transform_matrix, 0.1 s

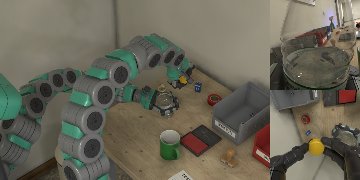R 653 -317 275, 53 -8 -84, -72 49 -50, 21, tips 0 -19 144, 12 19 146, -12 21 146. L 652 -290 127, 0 -100 0, -95 0 -32, 0, tips 0 8 142, 12 -6 143, -12 -6 143. Camera -618 -693 1362, 69 31 -65, 40 -92 -2
right matrix: -0.453 -0.716 0.532 0.653 -0.868 0.489 -0.081 -0.317 -0.202 -0.499 -0.843 0.275; gripper: 0.021; thumb: 0.000 -0.019 0.144; index: 0.012 0.019 0.146; middle: -0.012 0.021 0.146
left matrix: -0.318 -0.948 0.000 0.652 0.001 -0.001 -1.000 -0.290 0.948 -0.318 0.001 0.127; gripper: 0.000; thumb: 0.000 0.008 0.142; index: 0.012 -0.006 0.143; middle: -0.012 -0.006 0.143

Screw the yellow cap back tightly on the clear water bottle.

right matrix: -0.455 -0.686 0.568 0.653 -0.866 0.490 -0.102 -0.321 -0.208 -0.538 -0.816 0.276; gripper: 0.007; thumb: 0.000 0.003 0.134; index: 0.012 0.002 0.140; middle: -0.012 0.001 0.139
left matrix: -0.457 -0.889 -0.001 0.650 0.000 0.001 -1.000 -0.304 0.889 -0.457 -0.001 0.126; thumb: 0.000 -0.011 0.132; index: 0.012 0.002 0.140; middle: -0.012 0.002 0.140
